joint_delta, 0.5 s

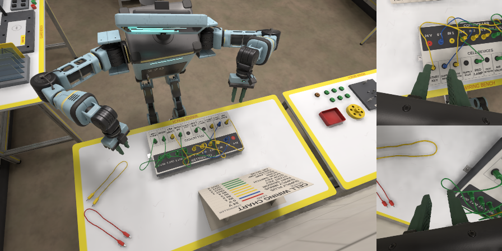R joints 136 59 -97 107 -86 82 2, 536 -302 203, 25 8 -97, -69 71 -12, 28. L joints 138 65 -82 123 -85 87 -141, 474 266 282, 40 -15 -90, -35 -94 0, 28. Torso joints 383. Base. Camera 912 -181 1056, -42 20 -88, 31 95 7

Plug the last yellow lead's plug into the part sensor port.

R501540483508454452647500
